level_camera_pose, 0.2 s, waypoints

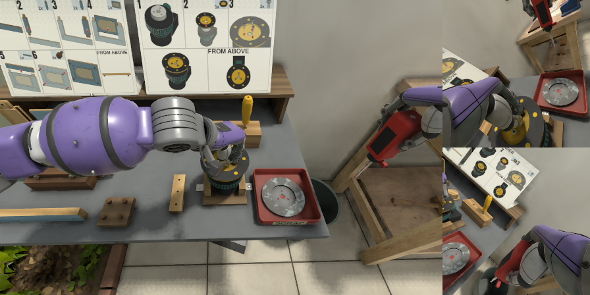R 348 294 275, 0 100 0, -21 0 98, 35, tips 14 21 124, 19 71 125, 4 72 125, -12 62 120. L 22 401 293, 5 100 5, -70 7 -71, 2, tips 14 -38 124, 24 -55 125, 6 -54 125, -10 -41 62. Base. Head 0 50. Camera 562, 0 77 64, 100 0 0
R587574319500600500479500598035t500500500i500500500m500500500r500500500 L506600323505600505430507429002t500500500i500500500m500500500r500500500 B500500500 E500500

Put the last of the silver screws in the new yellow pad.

R587573319500600500479500598021t503542483i500474491m500484494r500499499 L506600323505600505430507429006t500502500i500497500m500497500
